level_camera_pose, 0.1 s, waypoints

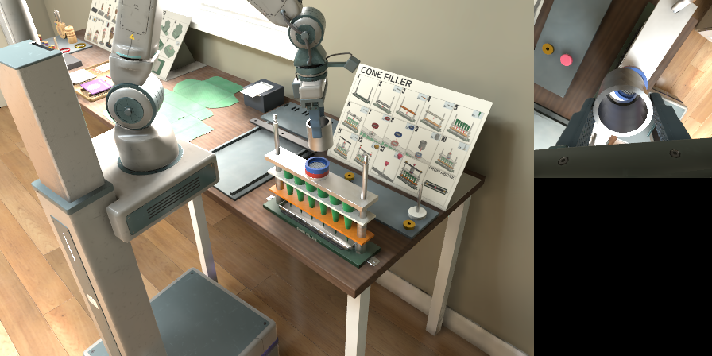R 81 529 941, 10 100 -1, -20 0 -98, 57. Base. Camera 832, -4 58 81, 100 7 0
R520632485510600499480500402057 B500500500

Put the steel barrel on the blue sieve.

R518633484509600499481500402047
